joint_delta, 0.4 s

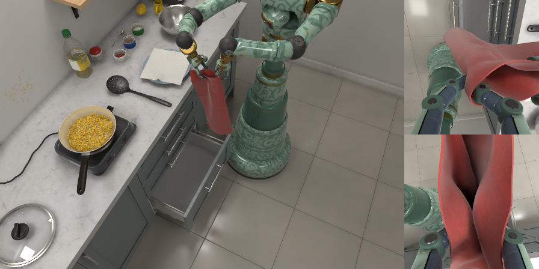R joints 52 45 -35 90 89 -92 39, 435 -174 1178, 8 55 -83, 99 -13 1, 0, tips 0 -4 98, 0 5 98. L joints 85 -4 -71 59 79 -96 148, 442 -104 1211, 0 -15 -99, -4 -99 15, 0, tips 0 0 95, 0 -6 99. Torso joints 580. Camera 1258 266 2193, -47 -27 -84, -45 89 -3

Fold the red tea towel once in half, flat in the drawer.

R544487478466491451475500t500524484i500469476 L491513516516504516507500t500485490i500529478
